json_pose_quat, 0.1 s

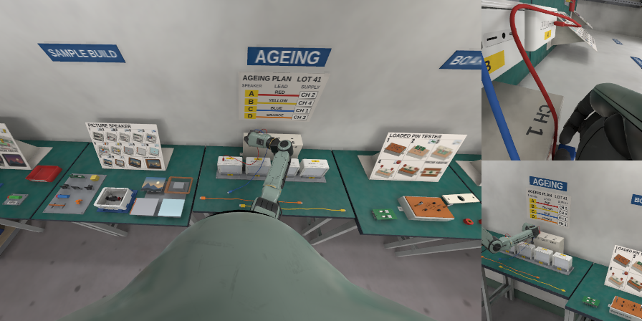R 792 -90 962, 89 6 -45, -2 99 11, 1, tips 21 43 129, 24 71 131, 8 54 76, -14 52 67. Base. Camera 102 -1 1676, 58 -1 -81, -2 -100 0
{"arm": {"position": [0.792, -0.090, 0.962], "rotation": [0.521, 0.021, 0.852, 0.050], "gripper": 0.001, "thumb": [0.021, 0.043, 0.129], "index": [0.024, 0.071, 0.131], "middle": [0.008, 0.054, 0.076], "ring": [-0.014, 0.052, 0.067]}, "base": [0.000, 0.000, 0.000]}

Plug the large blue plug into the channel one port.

{"arm": {"position": [0.792, -0.090, 0.961], "thumb": [0.024, 0.054, 0.124], "index": [0.026, 0.061, 0.126]}}
